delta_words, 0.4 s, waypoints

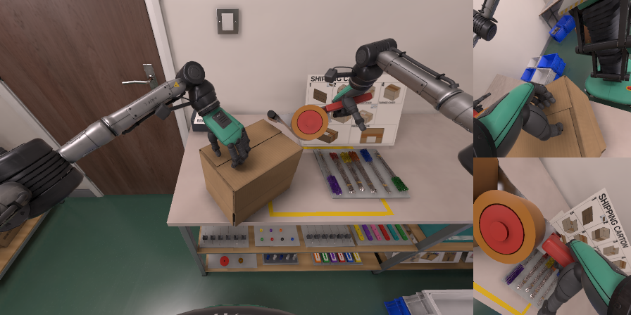R 347 385 513, 23 89 -39, -11 42 90, 51, tips 6 -25 116, 19 42 67, 5 38 66, -8 32 62, -19 32 89. L -28 392 374, 3 100 7, -78 -2 62, 44, tips 15 -17 124, 21 -77 125, 4 -76 125, -13 -77 121, -28 -79 109. Base. Head 0 45. Camera 1432, 0 72 69, 100 0 0

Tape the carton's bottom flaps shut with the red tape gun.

R right 25 up 4 away 55 tipaway 12 ccw 10 tipright 3 open 1t501499500i501501493m500500499r500502496l501500500 L down 4 open 1t500499500i500499500m500500500r500500500l500500500 B500500500
